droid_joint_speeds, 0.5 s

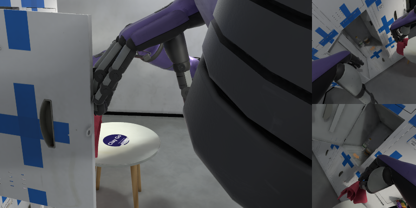R joints 61 50 -32 111 53 -69 16, 885 -379 651, 19 4 -98, 90 39 19, 0, tips 25 70 218, 40 91 221, 8 89 219, -22 88 213, -48 91 191. L joints 113 17 -74 121 -115 110 -86, 662 3 815, 0 0 -100, -100 0 0, 168, tips 26 18 216, 37 -182 218, 7 -183 219, -22 -184 213, -49 -181 180. Torso joints 129. Camera 681 562 1010, -6 -94 -33, -100 5 6

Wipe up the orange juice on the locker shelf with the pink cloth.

[0.11, -0.47, -0.20, 0.08, -0.75, -0.36, 0.65, 1.00, 0.000, 0.000, 0.000, 0.000, 0.000, 0.000, 0.000, 0.000, 0.000, 0.000, 0.000, 0.000, 0.000, 0.000, 0.000, 0.00, 0.00, 0.00, 0.00, 0.00, 0.00, 0.00, 0.00, 0.000, 0.000, 0.000, 0.000, 0.000, 0.000, 0.000, 0.000, 0.000, 0.000, 0.000, 0.000, 0.000, 0.000, 0.000, 0.000]
